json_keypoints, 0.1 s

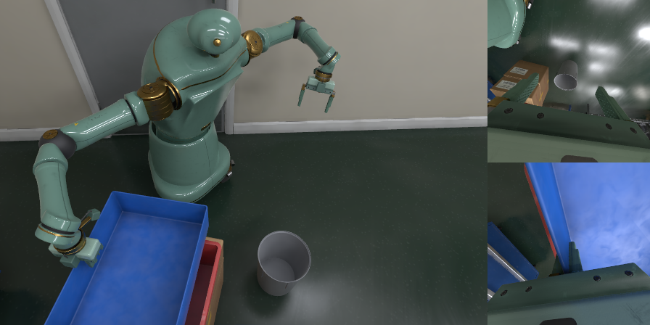R 377 -684 714, 0 0 -100, 86 51 0, 4. L 499 333 720, 10 -35 -93, 88 46 -7, 110. Camera 886 -695 1582, -37 52 -77, 77 63 6
{"right": {"points": [376.8, -684.1, 833.9, 366.6, -690.0, 713.8, 387.0, -677.7, 713.9]}, "left": {"points": [486.7, 374.6, 832.3, 556.3, 363.0, 715.5, 441.4, 303.3, 725.2]}}

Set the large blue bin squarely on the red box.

{"right": {"points": [377.3, -684.2, 829.3, 367.5, -689.3, 709.4, 384.9, -678.8, 709.3]}, "left": {"points": [487.3, 373.9, 832.2, 556.8, 362.4, 715.4, 441.9, 302.7, 725.1]}}
